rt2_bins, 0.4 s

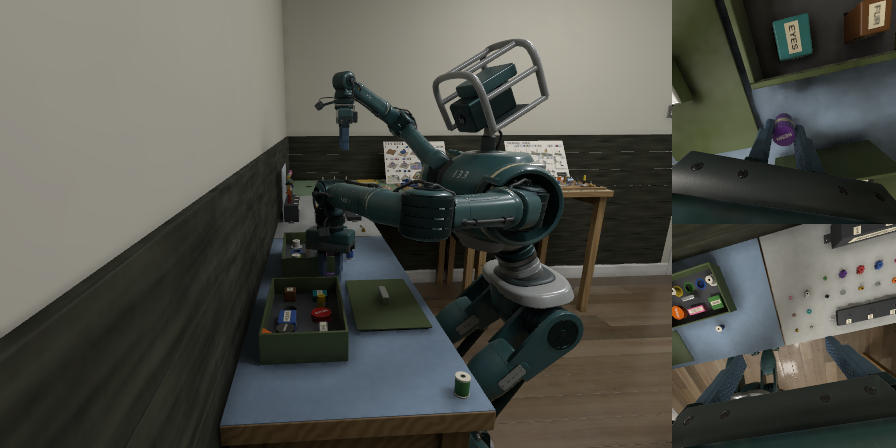R 382 -335 319, 0 0 -100, 0 -100 0, 110. L 456 132 32, 0 0 -100, 90 -43 0, 28. Base. Camera 506 1009 400, -7 -96 -26, -100 7 0

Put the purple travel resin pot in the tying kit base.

0 128 128 128 128 128 128 0 138 144 174 128 128 111 212 128 128 128
